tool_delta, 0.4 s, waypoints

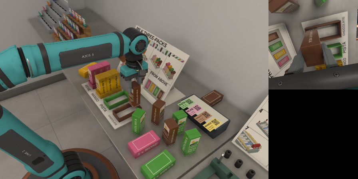R 1 545 662, 0 100 0, -83 0 -56, 38. Base. Camera 694, 0 64 77, 100 0 0

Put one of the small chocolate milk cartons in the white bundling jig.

R500500505500500500496 B500500500
